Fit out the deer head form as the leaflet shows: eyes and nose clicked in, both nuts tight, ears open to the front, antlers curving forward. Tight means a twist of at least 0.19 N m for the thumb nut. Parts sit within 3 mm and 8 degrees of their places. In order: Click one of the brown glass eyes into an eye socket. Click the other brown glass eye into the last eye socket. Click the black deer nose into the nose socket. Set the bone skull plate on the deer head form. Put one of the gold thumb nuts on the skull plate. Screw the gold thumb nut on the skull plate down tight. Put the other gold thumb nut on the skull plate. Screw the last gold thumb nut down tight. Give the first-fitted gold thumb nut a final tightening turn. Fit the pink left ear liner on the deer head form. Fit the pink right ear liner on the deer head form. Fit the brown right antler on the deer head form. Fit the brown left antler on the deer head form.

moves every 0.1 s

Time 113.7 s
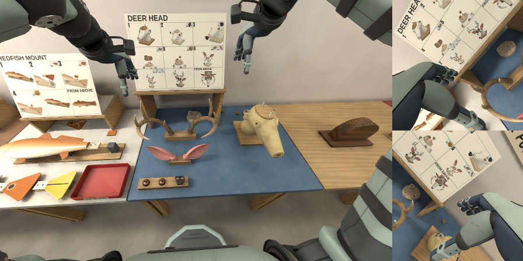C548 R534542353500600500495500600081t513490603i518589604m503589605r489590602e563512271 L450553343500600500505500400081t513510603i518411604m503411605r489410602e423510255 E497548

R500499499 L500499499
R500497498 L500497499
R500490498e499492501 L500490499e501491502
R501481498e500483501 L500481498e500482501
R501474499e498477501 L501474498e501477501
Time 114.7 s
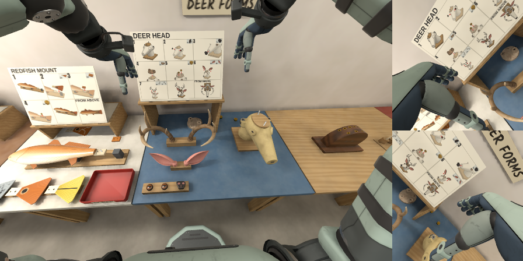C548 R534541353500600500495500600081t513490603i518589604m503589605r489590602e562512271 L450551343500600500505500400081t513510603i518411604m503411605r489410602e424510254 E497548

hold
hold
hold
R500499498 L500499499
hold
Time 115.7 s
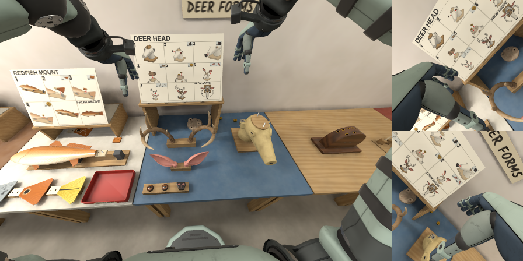C548 R534542353500600500495500600081t513490603i518589604m503589605r489590602e563512271 L450553343500600500505500400081t513510603i519411604m504411605r492451593e423510255 E497548

Lr500528459
Lr500505475
Lr501501492
Lr501500495
Lr501500497
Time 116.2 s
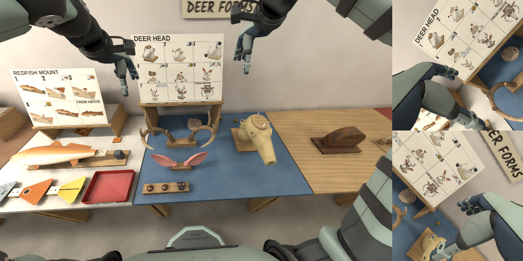C548 R534542353500600500495500600081t513490603i518589604m503589605r489590602e563512271 L450553343500600500505500400081t513511603i520411604m505411605r492467557e423510255 E497548

Rr500495501
Ri501500500m501500500r500472498
Ri502500500m502500500r501448478
Rr502453460
Rr501473458
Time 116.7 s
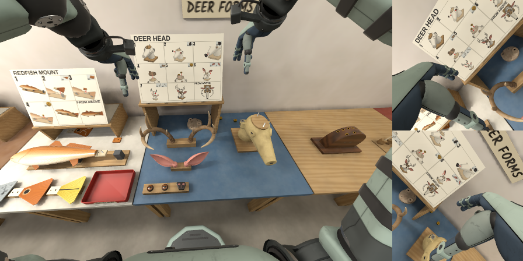C548 R534542353500600500495500600081t513490603i519589604m505589605r491540583e563512271 L450553343500600500505500400081t513511603i520411604m505411605r492466556e423510255 E497548

Rr500493476
Rr501499492
Rr500500495
R500500498t500503501i500494501m500497500 L500500497500501500500t500497501i500506501m500503500
R499501497500498500500t500506501i500491501m500493500r500500497 L500502495500503500500t500494501i500509501m500507500
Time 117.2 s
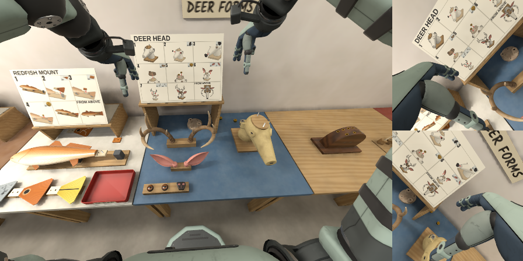C548 R534542353500600500495500600081t513491604i520585605m505588605r491534556e563512271 L450553342500600500504500400081t513509604i520415605m505412605r492466556e423510254 E497548

R498503495500496500500t500509501i500489501m500490500 L499505492500506500500t500491501i500511501m500510500
R497505493500495500500t500511500i500489500m500489500 L499508488500509500500t500489500i500511500m500511500e478508498
R496507491500494500500t500511500i500489500m500489500 L498511485500513500500t500489500i500511500m500511500
R494508490500493500500t500511500i500491500m500489500 L497514483500515500500t500489500i500509500m500511500e467516499
R493509489500492500500t500506500i500496500m500495500 L497515482500516500500t500494500i500504500m500505500e466519500
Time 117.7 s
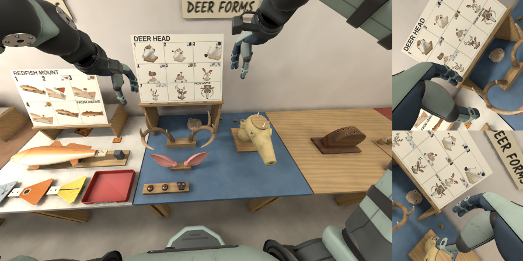C548 R532546350500600500484500599051t513507604i520569606m505571605r491534555e569513270 L449559336500600500483500401051t513493604i520431606m505429605r492466556e412515253 E497548

R494510488500491500500t500506500i500498500m500495500 L497515481500516500500t500494500i500502500m500505500e467522500
R494510488500491501500t500507500i500497500 L497515481500516500500t500493500i500503500r500500499e470522499
R495510488500491501500t500501500i500499500m500499500 L497515481500516500500t500499500i500501500m500501500r499500500e472523499
R495510488500491500500t500501500i500499500m500499500 L497515481500517500500t500499500i500501500m500501500e474523500
R494510489500492500500t500499500i500501500 L497514481500517500500t500501500e476523500
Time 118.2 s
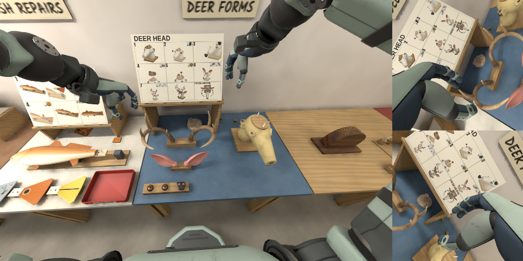C548 R529551344500600500469500595044t513511604i520567606m505569605r491534555e577515269 L447567327500600501455500411044t513489604i520433606m505431605r491466555e396526252 E497548

R494509489500492500500 L497513481499516500500e479523501
R494510489500491500500 L497514481499516500500r501500500
R494510488500491500500 L497514482500516500500e483522499
R494509488500491501500 L497514481500516500500
R495509488500492500500 L497515481500516500500
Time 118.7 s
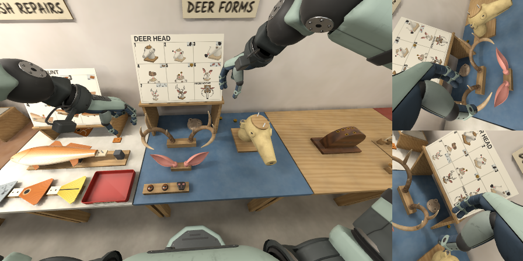C548 R525557339500600500454500589044t513511605i520568606m505568605r491534555e583518269 L445575317500600500431500427044t513489605i520433606m505432605r492466556e386538251 E497548

R495510489500492500500 L497515480500517500500
R495510489500492500500 L497515481500517500500
R494510489500491501500 L497515481499516500500
R494510489500491500500 L497517482499515500500
R495510489500491500500 L499522485500515500500
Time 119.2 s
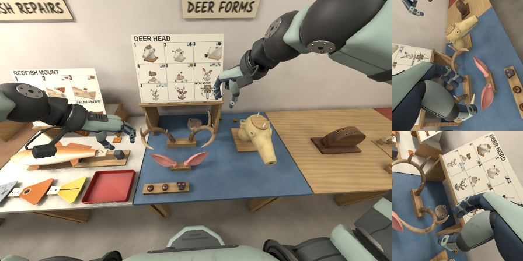C548 R522562334500600500441500581044t513511605i520568606m505568605r491534555e587520269 L443583308500600500413500450044t513489605i520433606m505432605r492466556e380546247 E497548

R495509489500491500500 L500528489500514500500
R494509489500492501500 L501533493500512500500
R494509488500492500500 L501537495500511500500
R495510488500491500500 L502539496500511500500
R495510488500491500500 L502541496500512500500
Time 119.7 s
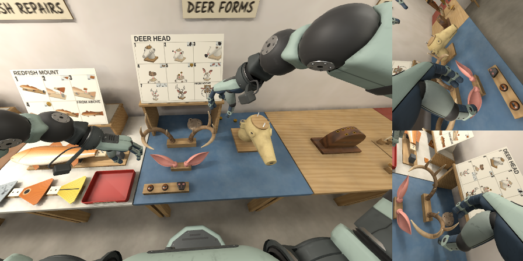C548 R518567328500600500429500571044t513511605i520568606m505568605r491534555e591523270 L444602306500600500404500471044t513489605i520433606m505432605r492466556e378554248 E497548

R495510488500492500500 L502541496500512500500
R496509488500492500500 L502541496500511500500
R495509489500491500500 L502541496500511500500
R495509489499491500500 L502540497500510500500
R495510488499491500500 L501540498500509500500
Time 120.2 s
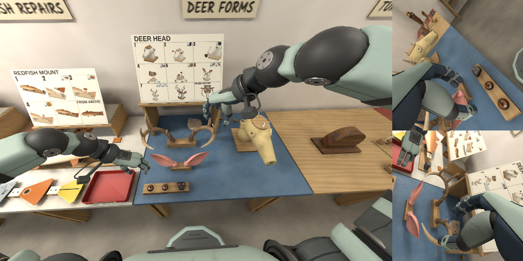C548 R515572323500600500419500559044t513511605i520568606m505568605r491534555e593525271 L444624304500600499400500490044t513489605i520433606m505432605r492466556e378558253 E497548

R495509488500492501500 L501540498501507500500
R495509489500492501500 L501540498
R495509489500491500500 L501539498
R495510488500491500500 L501540499500500500500
R495510489500492500500 L500538499
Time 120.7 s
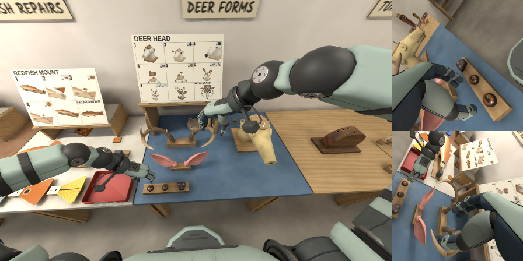C548 R512578318500600500411500546044t513511605i520568606m505568605r491534555e595528272 L445645304500600500400500495044t513489605i520433606m505432605r492466556e379563260 E497548

R496509491500493500500 L500535499
R496507492500494500500 L500528499
R497504493500496500500e501505506 L501520498e502510507
R499502495500497500500 L501512498
R500501497
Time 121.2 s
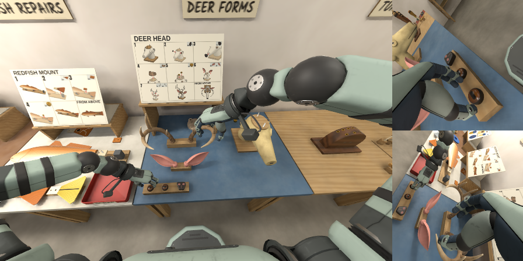C548 R510581315500600500408500538044t513511605i520568606m505568605r491534555e595529274 L444657304500600500400500495044t513489605i520433606m505432605r492466556e381568265 E497548

hold
hold
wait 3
R502499498 L501499498
L501498498
hold
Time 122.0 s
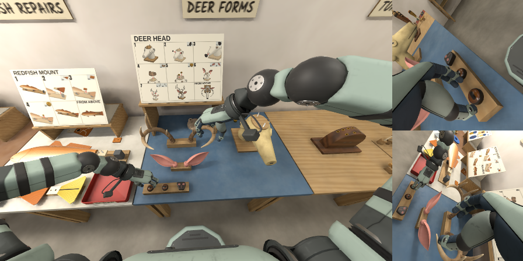C548 R511581314500600500408500538044t513511605i520568606m505568605r491534555e596530274 L445657304500600500400500495044t513489605i520433606m505432605r492466556e380568265 E497548

hold
hold
L501504499
L501509499
L500513498
L500515498
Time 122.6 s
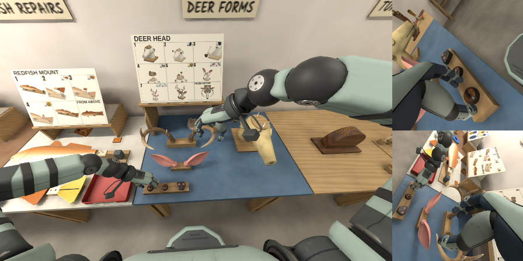C548 R511581314500600500408500538044t513511605i520568606m505568605r491534555e595530274 L445661303500600500400500495044t513489605i520433606m505432605r492466556e381569266 E497548

L500514498
L500512498
hold
L501502499
Li500499500
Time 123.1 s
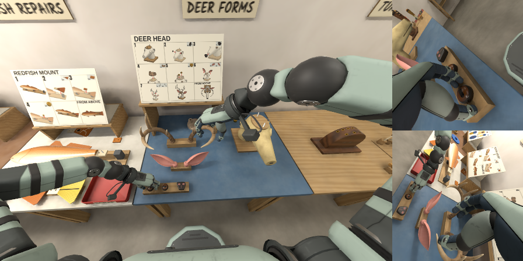C548 R511581314500600500408500538044t513511605i520568606m505568605r491534555e595530274 L445664303500600500400500495044t513490604i520434605m505433605r492466556e382571268 E497548

hold
Lt500498500i500501500m500501500
Lt500495500i500505500m500505500
hold
Lm500505500
Lt500495500i500505500m500505500
Li500505500m500505500
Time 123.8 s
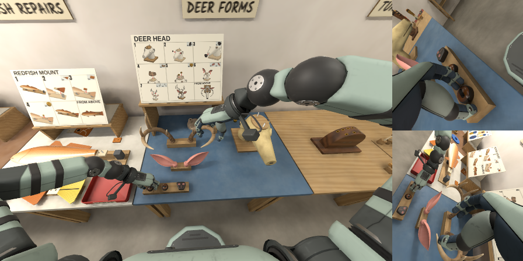C548 R511581315500600500408500538044t513511605i520568606m505568605r491534555e595530274 L445664303500600500400500495038t513488605i520436606m505439605r492466556e382571268 E497548

Lt500495500i500506500m500505500
Lt500495500i500506500m500505500
L499501498t500495500i500507500m500505500
L498500498t500494500i500507500m500505500
Lt500494500i500508500m500499500
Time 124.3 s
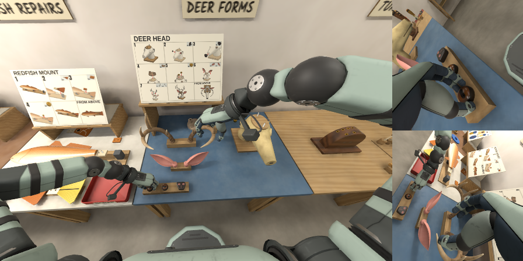C548 R511581314500600500408500538044t513511605i520568606m505568605r491534555e595530274 L445664303501600500400501495027t513483605i520443606m505444606r492466556e381571268 E497548

L499500499t500498499i500503499m500502499
Lt500490498i499507498m500507498r500500499
Lt501480494i498511496m499512495r500500497
Lt502474492i498515495m499514494
hold
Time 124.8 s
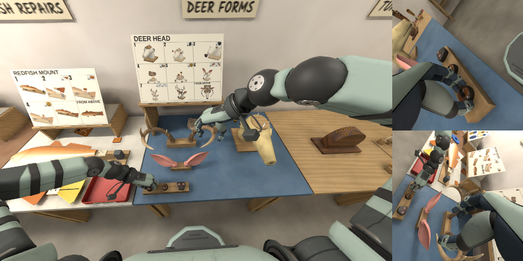C548 R511581314500600500408500538044t513511605i520568606m505568605r491534555e595530274 L444664303500600500400500495023t512480604i520444606m505445605r492466553e381571268 E497548

Li498515495m500514494r500500498
Lr500500498
Lr500500498
L499498498
L500496498r500500498
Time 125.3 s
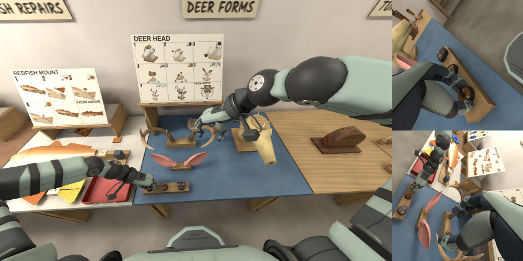C548 R511581314500600500408500538044t513511605i520568606m505568605r491534555e595530274 L444664303500600500400500495022t512480604i521445605m505445605r492466551e381571268 E497548

L500495498
L500495498
Lt504476492r500499498
hold
hold
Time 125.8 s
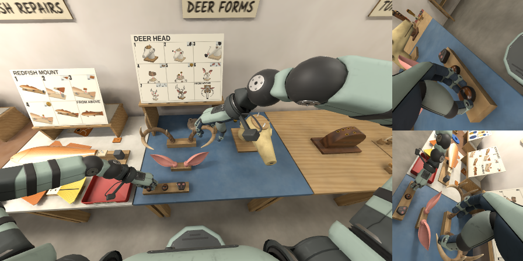C548 R511581314500600500408500538044t513511605i520568606m505568605r491534555e595529274 L445662303500600500400500495021t512479604i521446605m505446605r492465548e381570267 E497548

L500500499
L500501499t505476492r499499499
L500503499
L500504499
hold
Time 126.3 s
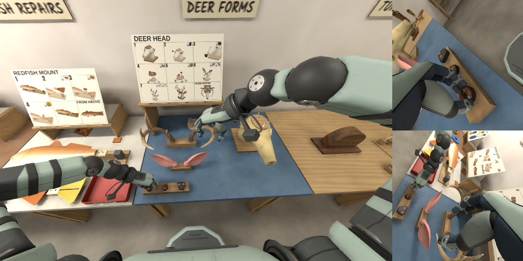C548 R511581314500600500408500538044t513511605i520568606m505568605r491534555e595529274 L445663303500600500400500495021t513479604i521446605m505446605r491464547e381570268 E497548

hold
hold
Lt502487497i498507498m500507498
Lt500501500i500501500m500501500
Li500499500m500499500
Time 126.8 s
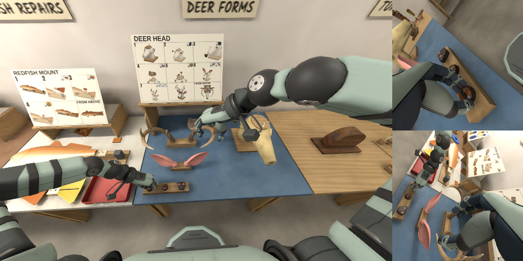C548 R511581314500600500408500538044t513511605i520568606m505568605r491534555e595530274 L445663303500600500400500495023t513481604i521444606m505445605r491464547e381570268 E497548

L500500498t500501500
Li500499500m500499500
Lt500501500m500499500
Lt501505500i500495500m500495500
Lt501506499i499492499m500492499r500501504
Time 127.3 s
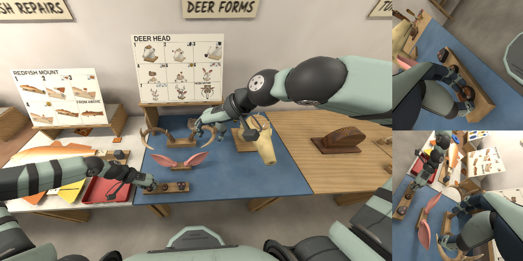C548 R511581314500600500408500538044t513511605i520568606m505568605r491534555e595530274 L445663303500600500400500495028t512483604i522442606m505442605r491464547e381570268 E497548

Lt500504500i499494499
Lt499500500i499497500m500497500r500501504
Li499500500r500501505
Lt500498500
Lr501500504
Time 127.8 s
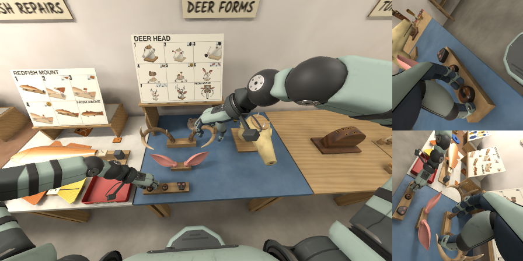C548 R511581314500600500408500538044t513511605i520568606m505568605r491534555e595530274 L445663303500600500400500495036t512485604i520436605m505436605r491466554e381570268 E497548

hold
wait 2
L501501499
L501502499
L501502499
L500501499
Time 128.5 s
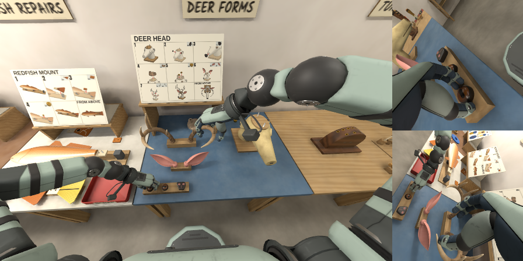C548 R511581314500600500408500538044t513511605i520568606m505568605r491534555e595530274 L445664303500600500400500495036t513485604i520437605m505436605r492466556e382571268 E497548

hold
L500500499
hold
Lm501501500
Lt500499500i500501500m500502500
Lt500496500i500504500m500505500
hold
Lt500496500i500504500m500505500
Lt500496500i500504500m500505500
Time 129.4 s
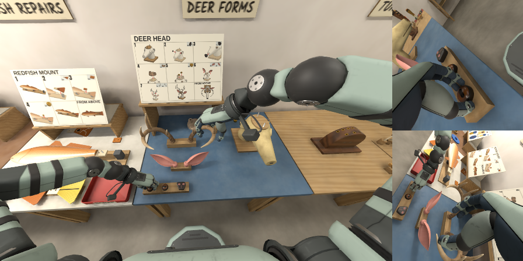C548 R511581314500600500408500538044t513511605i520568606m505568605r491534555e595530274 L444664303500600500400500495029t513482604i520440605m505441605r492466556e382571268 E497548

Lt500496500i500504500m500505500
Lt500501500i500502500m500499500
Lt500495499m500502499r500500499
Lt501489498i499503499m500504498r500500497
Lt501485497i499505499m500507498
hold
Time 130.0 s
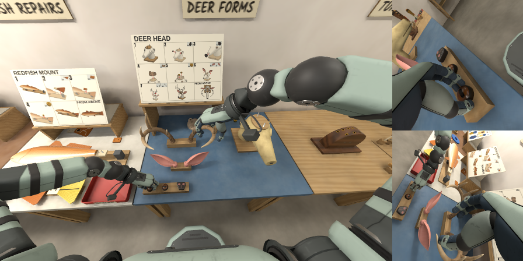C548 R511581314500600500408500538044t513511605i520568606m505568605r491534555e595530274 L445664303500600500400500495025t513480604i520442605m505443605r492466553e382571268 E497548

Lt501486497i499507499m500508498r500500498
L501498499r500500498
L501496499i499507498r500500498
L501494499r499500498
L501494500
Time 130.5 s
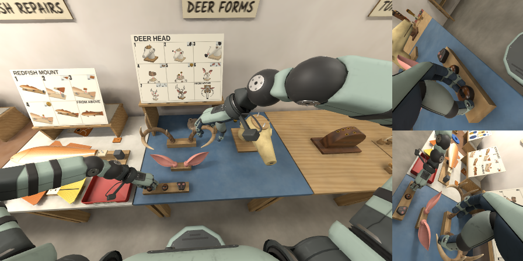C548 R511581314500600500408500538044t513511605i520568606m505568605r491534555e595530274 L445663303500600500400500495024t513480604i520443605m505444605r492466550e382570268 E497548

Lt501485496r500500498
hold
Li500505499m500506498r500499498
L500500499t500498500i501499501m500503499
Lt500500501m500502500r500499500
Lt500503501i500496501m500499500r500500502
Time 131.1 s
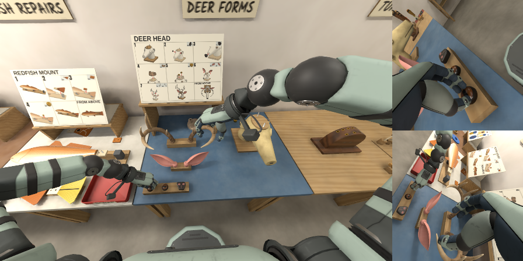C548 R511581314500600500408500538044t513511605i520568606m505568605r491534555e595530274 L445662303500600500400500495013t513473603i520448604m505446605r491465548e381570267 E497548

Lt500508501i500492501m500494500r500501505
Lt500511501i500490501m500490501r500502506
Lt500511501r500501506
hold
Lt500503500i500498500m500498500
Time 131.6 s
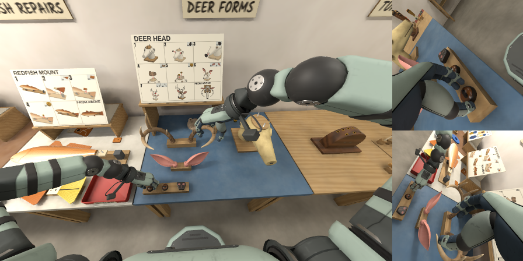C548 R511581314500600500408500538044t513511605i520568606m505568605r491534555e596530274 L445662303500600500400500495035t513485605i520437606m505437606r492466555e382570267 E497548

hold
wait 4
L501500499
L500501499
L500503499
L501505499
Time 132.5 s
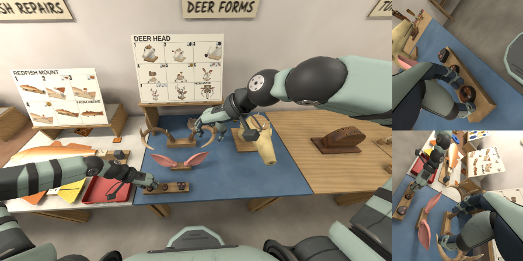C548 R511581314500600500408500538044t513511605i520568606m505568605r491534555e595530274 L445663303500600500400500495036t513485604i520436606m505436605r492466556e382570268 E497548

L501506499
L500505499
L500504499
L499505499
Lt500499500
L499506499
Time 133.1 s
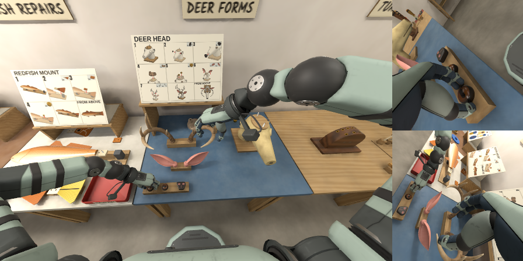C548 R511581315500600500408500538044t513511605i520568606m505568605r491534555e595530275 L445664304501600500400501495036t513486604i520437605m505437605r492466556e382571269 E497548

hold
hold
L499498499
L499490499t499498500i500498500
L500483499i500499500e496496491
L500482498t499500500
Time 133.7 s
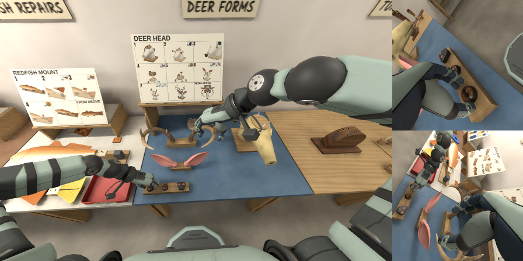C548 R511580314500600500408500538044t513511605i520568606m505568605r491534555e595529274 L445661303500600500400500495036t512484604i520436605m505436605r492466556e381569266 E497548

L500488498t500501500i500501500
hold
hold
hold
hold
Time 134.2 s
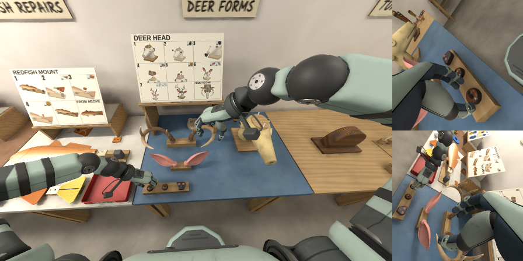C548 R511580314500600500408500538044t513511605i520568606m505568605r491534555e595529274 L444658303500600500400500495036t512485604i520436605m505436605r492466556e381568265 E497548

hold
Lt500503501i499496501m499504498
Lt500510501i497488501m499515490
Lt500519500i496481500m499525473
Lt500521498i495481498m500522465
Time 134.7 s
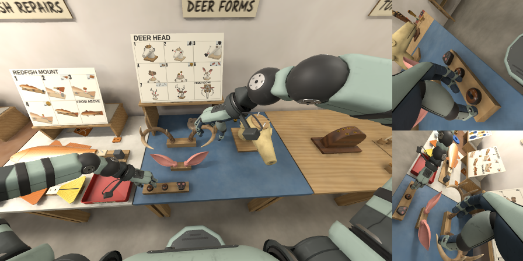C548 R511580314500600500408500538044t513511605i520568606m505568605r491534555e595529274 L444658303500600500400500495043t512494605i517425607m504452594r492466556e381568265 E497548

Lt501516498i496486497m501512472
Li497493498
Lm501502494
Lt500501500m500500496
Lm500499496
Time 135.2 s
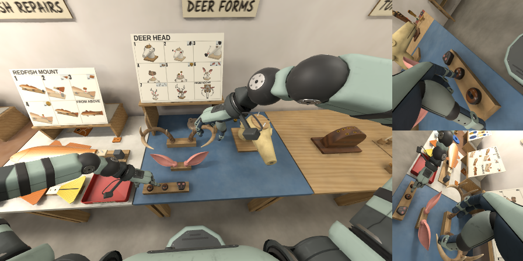C548 R511580314500600500408500538044t513511605i520568606m505568605r491534555e595529274 L444658303500600500400500495060t513510603i513411604m505464565r492466556e381568265 E497548

Lt500494501i500501500
L501500499t500491500i500505501m500500499
Lt500489496i500507501
L501500499t500490491i500509496
Lt500490488i500510491
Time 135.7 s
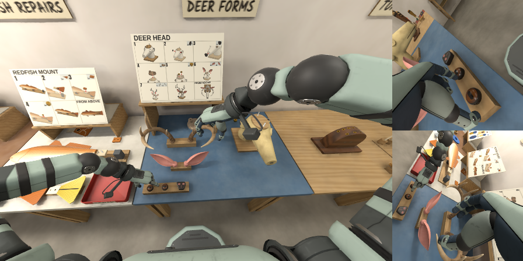C548 R511580314500600500408500538044t513511605i520568606m505568605r491534555e595529274 L445658303500600500400500495046t513500602i513417605m505463562r492466556e381568265 E497548

Lt500490490i500510488
Lt500495494i500509490
Lt500497497i500504494
Lt500498499i500504498
Lt500496500i500501500r500500499
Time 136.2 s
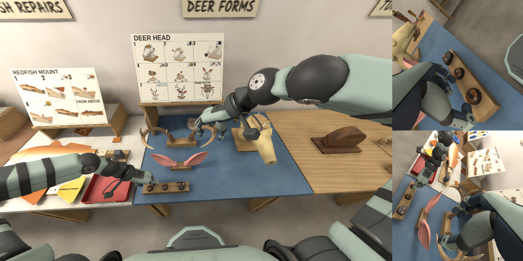C548 R511580314500600500408500538044t513511605i520568606m505568605r491534555e595529274 L445658303500600500400500495028t513488590i513433591m505464562r492466556e381568265 E497548

Lt500499500i500501500
L501501499t500498500i500502500
Lt500501500i500501500
L501502499r500500501
L501502499
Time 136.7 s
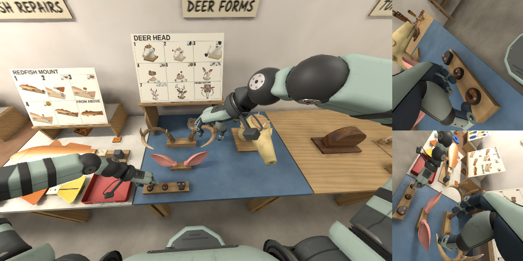C548 R511580314500600500408500538044t513511605i520568606m505568605r491534555e595529274 L445659303500600500400500495026t513487591i513434591m505464562r492466555e381568266 E497548

L500503499
L500503499
L500502499
L500501499
L500501499
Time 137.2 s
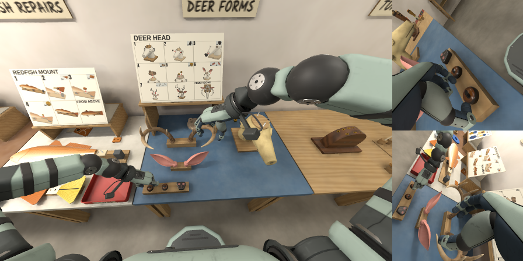C548 R511580314500600500408500538044t513511605i520568606m505568605r491534555e595529274 L445660303500600500400500495026t513487591i513434591m505464562r492466556e381569266 E497548

hold
L501500499
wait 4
L500501499
L500503499
L500506499
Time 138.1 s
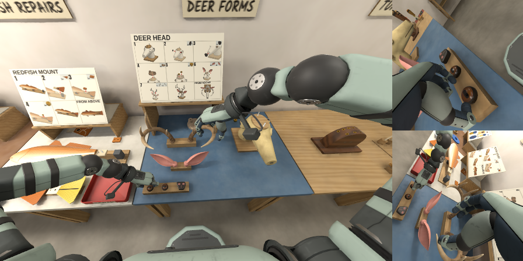C548 R511580314500600500408500538044t513511605i520568606m505568605r491534555e595529274 L445661303500600500400500495026t513487591i513434591m505464562r492466556e381569267 E497548

L500508499
L500509499
L499509499
L500509498
L500508499
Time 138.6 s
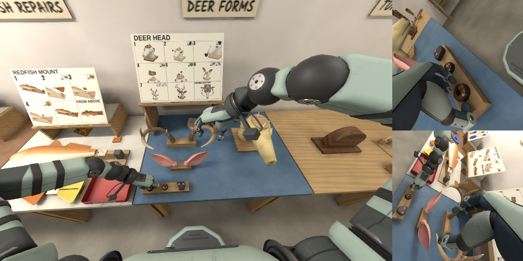C548 R511580314500600500408500538044t513511605i520568606m505568605r491534555e595529274 L444666303500600500400500495026t513487591i513434591m505464562r492466556e382571269 E497548

L500506499
L500504500
L501503499
hold
hold
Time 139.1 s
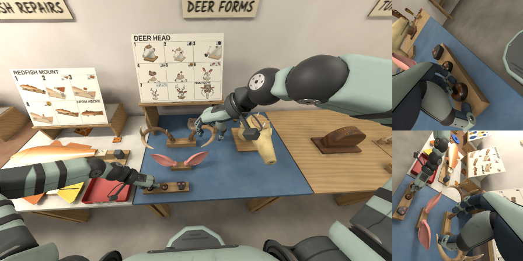C548 R511580315500600500408500538044t513511605i520568606m505568605r491534555e595529274 L444667304500600500400500495026t513488590i513434591m505464562r492466556e382572270 E497548

hold
L500502499t500496500i500503501
L500501499t501495500i501505501
hold
L500501499i501505500
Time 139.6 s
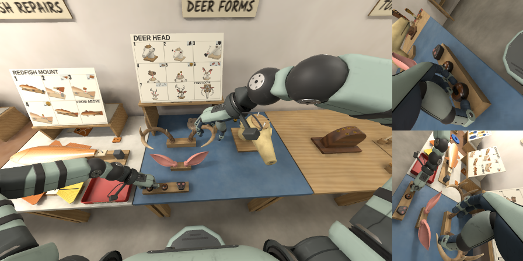C548 R511580315500600500408500538044t513511605i520568606m505568605r491534555e595529274 L444667303500600500400500495020t514483590i514438591m505464562r492466556e382572269 E497548

Li500505500
Lt500499500
Lt500498500i500502501
Lt500496500i500499500
Lt500497500
Lt500499500i500502500m500500499r500500499
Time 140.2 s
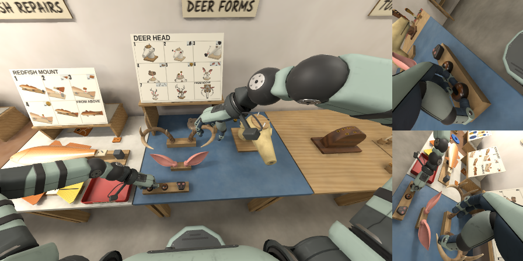C548 R511580314500600500408500538044t513511605i520568606m505568605r491534555e595529274 L444667303500600500400500495016t514481590i514440591m505464562r492466556e382572270 E497548

Lt500498499i501505499m500500497r500500497
hold
Lt500497499m500500497
Lm500500497r500500498
Lr500500498
Lm500500497r500500498
